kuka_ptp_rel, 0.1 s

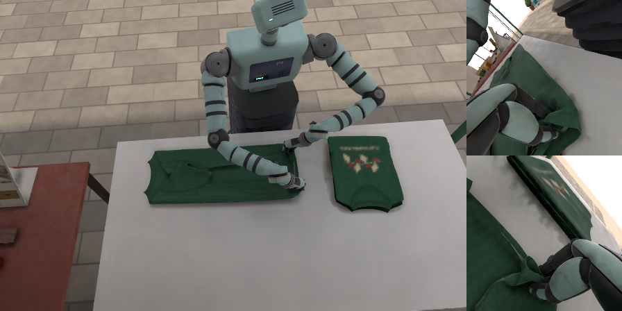R joints 66 24 -48 68 98 -76 -15, 558 4 15, -1 -3 -100, 17 98 -3, 4, tips 12 27 105, 18 42 106, 3 45 106. L joints 62 49 -69 114 101 -57 -17, 370 32 15, 0 -5 -100, 17 98 -5, 3, tips 12 -28 106, 18 -43 106, 3 -44 106. Torso joints 214. Base. Camera 1053 -330 1284, -49 7 -87, 21 98 -4

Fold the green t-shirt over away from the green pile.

R: PTP_REL {A1 -0.09, A2 0.20, A3 0.06, A4 0.18, A5 0.10, A6 -0.07, A7 -0.04}
R: GRIP(0.0)
L: PTP_REL {A1 0.06, A2 -0.21, A3 -0.05, A4 -0.15, A5 -0.09, A6 -0.01, A7 0.09}
L: GRIP(0.0)
L: SET_thumb({thumb_x 0.3, thumb_y -1.3, thumb_z -1.0})
